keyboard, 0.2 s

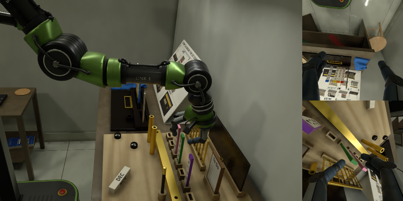R 143 485 667, -23 90 37, -82 -38 42, 42, tips 0 -26 146, 12 28 147, -12 38 147. L -350 464 1172, 47 88 7, -14 0 99, 126, tips 0 72 146, 12 -71 147, -12 -71 147. Base. Camera 1423, 4 48 88, 100 -7 0

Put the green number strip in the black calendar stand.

R> x22 thumb 0 13 -2 index 0 -11 -1 L> x1
